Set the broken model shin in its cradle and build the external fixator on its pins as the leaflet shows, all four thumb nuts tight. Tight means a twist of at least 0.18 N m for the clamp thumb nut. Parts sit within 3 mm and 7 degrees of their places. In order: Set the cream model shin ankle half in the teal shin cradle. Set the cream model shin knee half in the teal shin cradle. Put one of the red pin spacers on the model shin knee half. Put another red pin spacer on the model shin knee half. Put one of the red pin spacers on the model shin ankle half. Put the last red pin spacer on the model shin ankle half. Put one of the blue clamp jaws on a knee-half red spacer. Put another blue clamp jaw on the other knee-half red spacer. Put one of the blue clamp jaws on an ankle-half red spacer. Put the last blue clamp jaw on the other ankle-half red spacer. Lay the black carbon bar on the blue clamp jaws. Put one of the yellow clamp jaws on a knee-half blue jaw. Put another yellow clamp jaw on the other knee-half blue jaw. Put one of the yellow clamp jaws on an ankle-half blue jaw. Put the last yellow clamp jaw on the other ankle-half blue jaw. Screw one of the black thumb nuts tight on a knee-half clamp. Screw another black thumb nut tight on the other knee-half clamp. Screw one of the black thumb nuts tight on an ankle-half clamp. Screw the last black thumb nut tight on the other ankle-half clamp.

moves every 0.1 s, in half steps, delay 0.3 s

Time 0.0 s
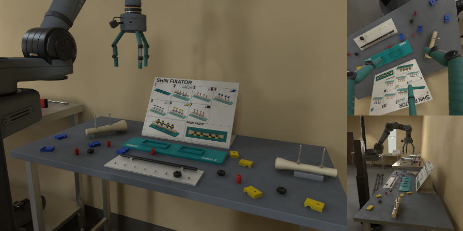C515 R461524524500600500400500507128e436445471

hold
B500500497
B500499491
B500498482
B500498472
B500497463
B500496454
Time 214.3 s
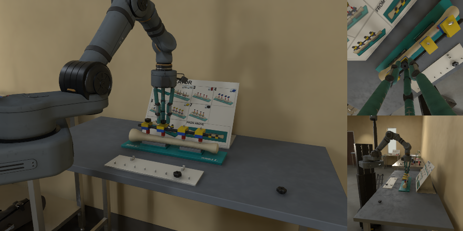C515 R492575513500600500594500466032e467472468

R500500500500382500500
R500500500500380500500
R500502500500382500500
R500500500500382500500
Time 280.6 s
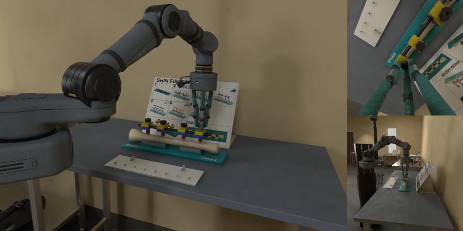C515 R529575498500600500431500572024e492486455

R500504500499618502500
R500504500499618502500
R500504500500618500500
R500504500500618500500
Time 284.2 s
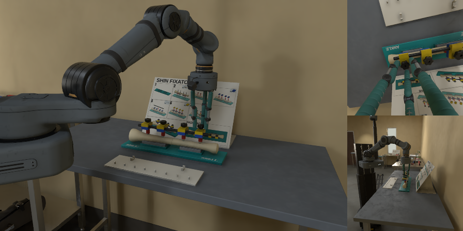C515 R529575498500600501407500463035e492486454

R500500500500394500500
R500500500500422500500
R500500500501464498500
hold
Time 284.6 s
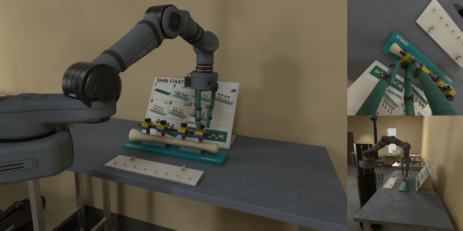C515 R529575498499600500469500405035e492486455

hold
hold
R500502500499542502483e503506499
R500500500499584502500
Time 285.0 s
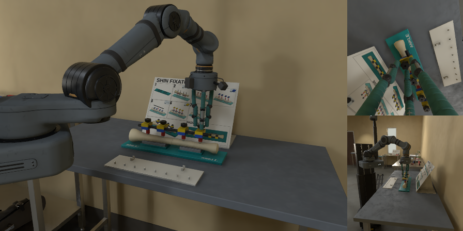C515 R529575498500600501494501400035e492486454

R500500500500606500500
R500500500498614499500
R500500500500618500500
R500500500500618500500e501504496
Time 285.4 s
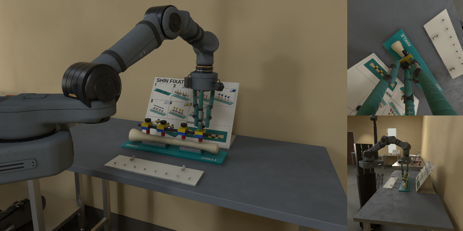C515 R529575498499600500455500411027e492486454

R500500500500618500491
R500500500499618502500
R500500500499618502500
R500500500500618500500
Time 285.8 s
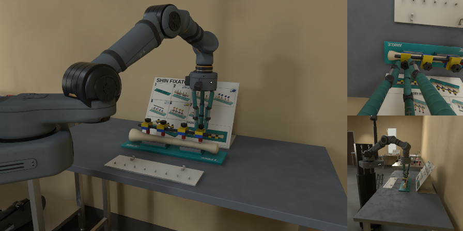C515 R529575498500600500402500479025e492487454

R500500500500620500500
R500500500500620500500
R500500500500618500500
R500500500500618500500e501504498
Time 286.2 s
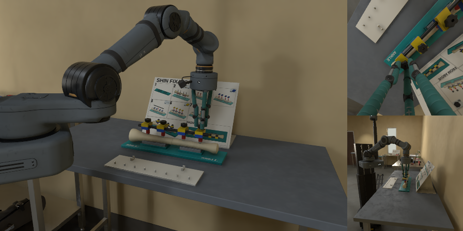C515 R529575498500600500422500563025e492486455

R500500500500618500500
R500500500500618500500
R500500500500618500500
R500500500499618502500
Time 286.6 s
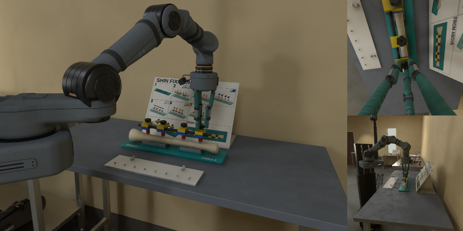C515 R529575498500600500501500600025e492486454

R500500500499618502500
R500500500500618500500
R500500500500620500500
R500500500500620500500e503506499
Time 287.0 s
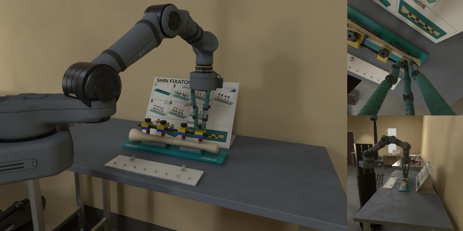C515 R529575498500600500578500562025e492486455

R500500500500618500500
R500500500500614500500
R500500500500592500500
R499500502499558502515
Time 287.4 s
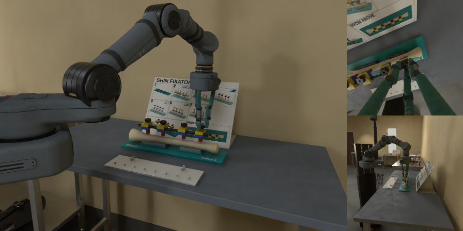C515 R529575498500600500597500478025e492486455

R500500500500510500510
R500500500500464500500
R500500500500422500500
R500502500500394500500
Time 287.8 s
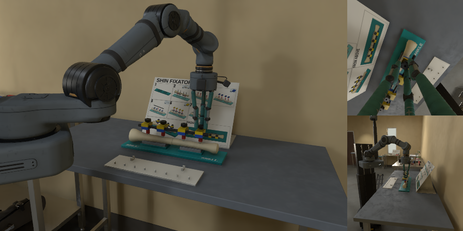C515 R529575498500600500570500428027e492486455

R500502500500384500500
R500500500500382500500
R500498500500382500500
R500500500502382501500
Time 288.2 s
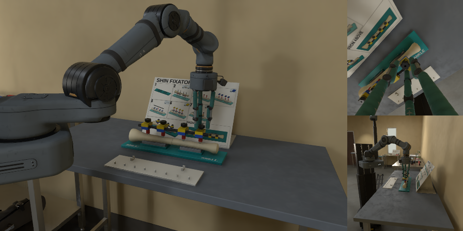C515 R529575498500600500599500483035e492486455

R500500500502382501500
R501500498500382500500
R500500500500382500500
R500500500500382500500e501506496
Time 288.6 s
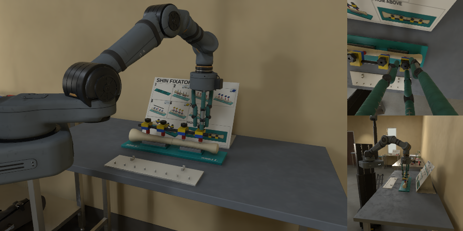C515 R529575498500600500575500566035e492486455

R500500500500380500500
R501500498500382500500
R500500500500384500500
R500500500500382500500
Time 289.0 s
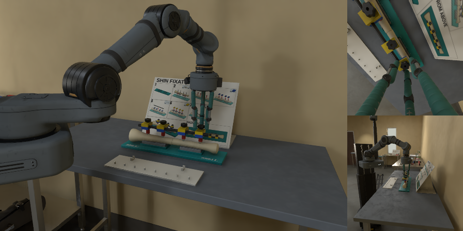C515 R529575498500600500495500600035e492486455

R500500500500380500500
R500500500500382500500
R500500500500382500500
R500500500500384500500
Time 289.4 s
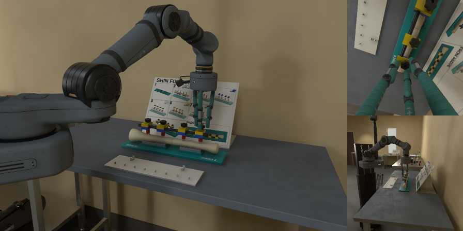C515 R529575498500600500419500559035e492486454

R500500500500382500500
R500500500500382500500e503508499
R500500500500382500500
R500500500500384500500
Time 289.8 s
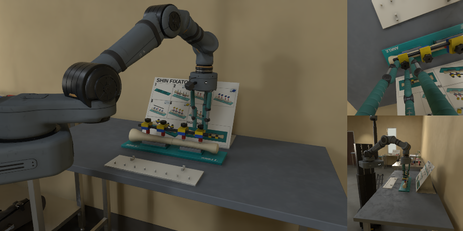C515 R529575498500600500404500474035e492486454

R502500501500390500500
R499500502500404500500
R500500500500442500500
R500500500500480500500
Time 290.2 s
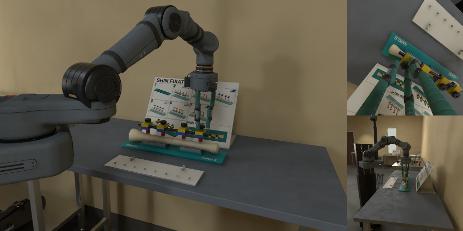C515 R529575498499600500459500409035e492487454

hold
hold
R500500500500542500483
R500500500500584500500
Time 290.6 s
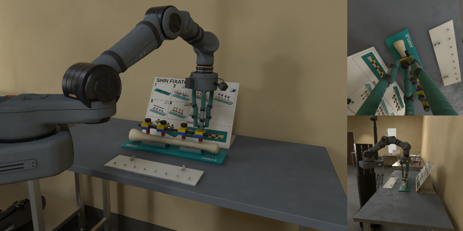C515 R529575498499600500494500400035e492487455

R500500500498606499500
R500500500498614499500e499504497
R500500500500618500500
R500500500500620500500
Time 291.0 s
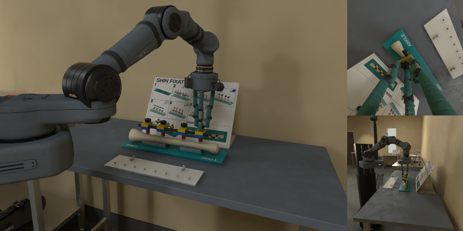C515 R529575498499600500455500411028e492487455

R500500500500620500500
R500500500500620500500
R500500500500618500490
R500500500500618500500
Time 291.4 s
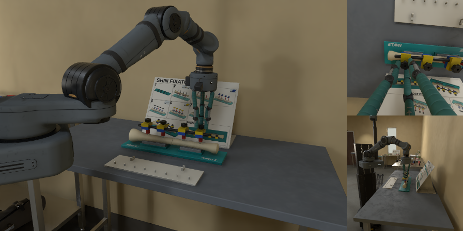C515 R529575498500600500402500479026e492487455

R500500500500618500500
R500500500500618500500e501504496
R500500500500618500500
R500500500502618501500
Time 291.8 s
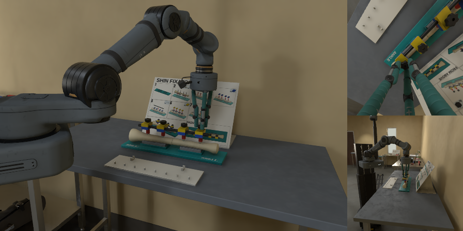C515 R529575498500600500423500563025e492486455

R500500500500618500500
R500500500500620500500
R500500500500620500500
R500500500500618500500
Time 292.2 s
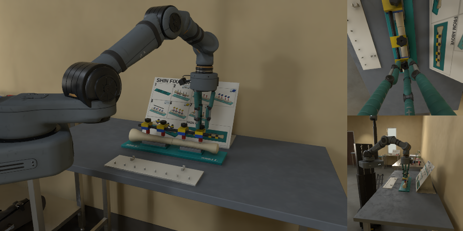C515 R529575498500600500501500600025e492487455

R500500500500618500500
R500500500500618500500e501502498
R500500500500618500500
R500500500500618500500
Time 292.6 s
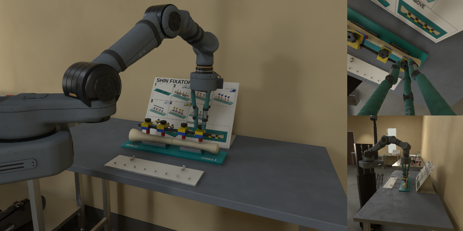C515 R529575498500600500579500561025e492486455

R500500500499618502500
R500498500499614502500
R500498500500592500500
R500498500500560500515
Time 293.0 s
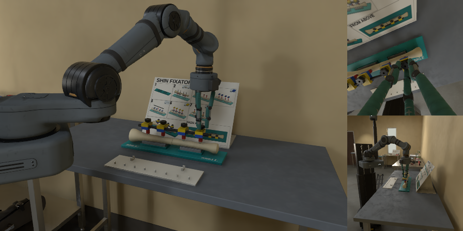C515 R529575498500600500597500477025e492486455

R500498500500510500510
R500500500500464500500
R497500501500422500500
R497500501500394500500
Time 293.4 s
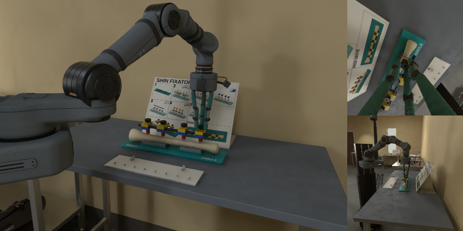C515 R529575498500600500569500428027e492485455

R500500500500384500500e503508497
R501500498500382500500
R501500498500382500500
R500500500500382500500
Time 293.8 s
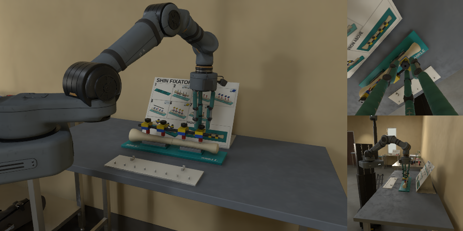C515 R529575499500600500598500482035e492486455

R499500502500382500500
R500500500500382500500
R500500500500382500500
R500500500502382501500
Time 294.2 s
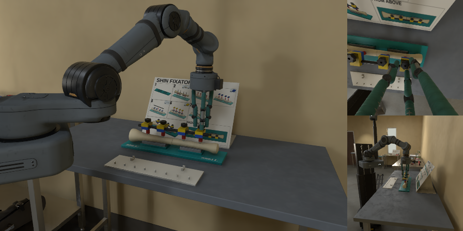C515 R529575498500600500575500566035e492486455

R500500500502382501500
R503500499500382500500
R500500500500382500500e503508499
R500502500500382500500
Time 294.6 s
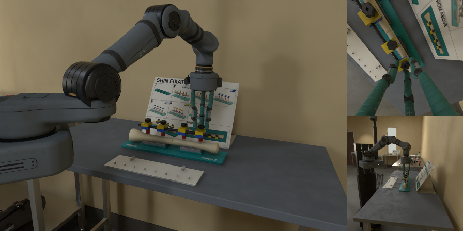C515 R529575498500600500496500600035e492486455

R501502498500382500500
R500500500500384500500
R499500502500382500500
R500500500500382500500
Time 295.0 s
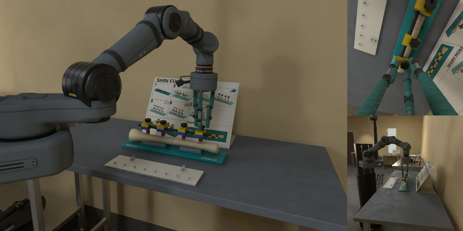C515 R529575498500600500419500559035e492487454

R501500498500382500500
R500500500500382500500
R500500500500382500500
R500500500500384500500e499506496
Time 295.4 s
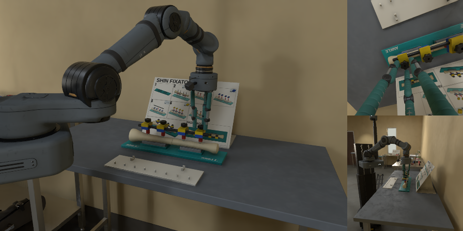C515 R529575498500600500403500474035e492487455

R500500500500392500500
R500498500500406500500
R500500500500442500500
hold
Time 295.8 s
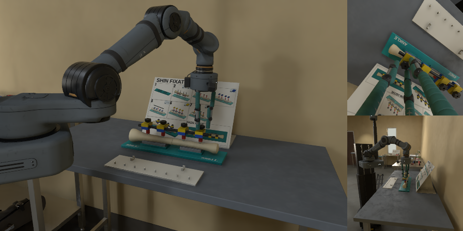C515 R529575498500600500459500409035e492487454

hold
hold
R500500500500542500483
R500500500500584500500
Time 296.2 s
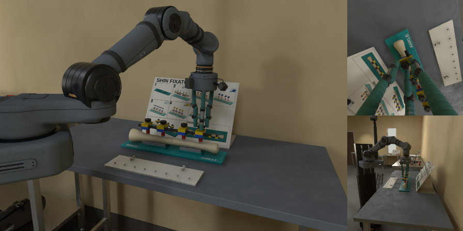C515 R529575498500600500493500400035e492487454

R500500500500606500500
R500500500500614500500
R500500500500618500500
R500500500500618500500e501502498
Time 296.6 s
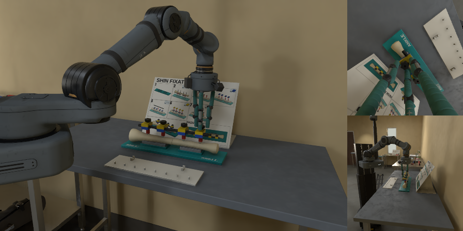C515 R529575498500600500454500411035e492487454

R500500500500618500500
R500500500500618500500
R500500500499618502493
R500500500499618502504
